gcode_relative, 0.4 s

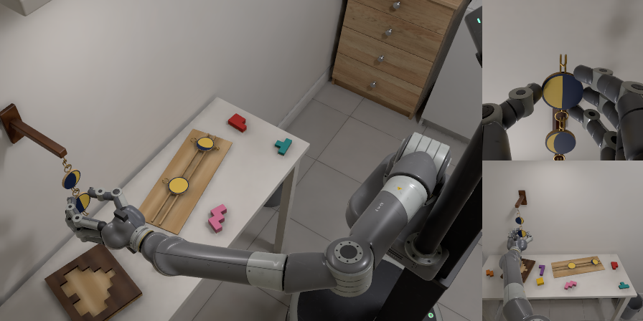R 641 632 339, 99 12 -6, -12 99 2, 53, tips 0 -39 176, 30 22 177, 0 37 178, -30 20 178. Base. Camera -110 957 1434, 39 -49 -78, -76 -64 2

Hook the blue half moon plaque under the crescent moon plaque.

G91 G1 X2.6 Y-0.4 Z-1.4 A0.4 B-3.1 C0.0 S38.9
